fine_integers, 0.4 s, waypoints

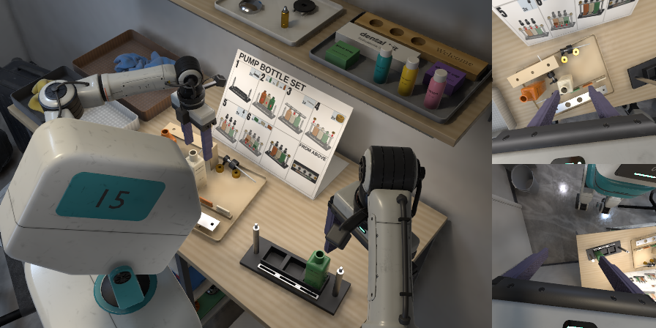R 395 -194 470, 0 0 -100, 0 100 0, 128. L 433 452 186, 0 -1 -100, 16 -99 1, 72. Base. Camera 16 -464 1226, 35 57 -74, 84 -54 -1
39547,-19402,46971,27,31412,18,12800,43281,45175,18599,31221,2454,51,7232,0,0,0

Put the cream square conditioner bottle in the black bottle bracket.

39552,-19452,46959,28,31414,11,12800,42972,47610,16630,31244,3507,31,7232,6,-1,0
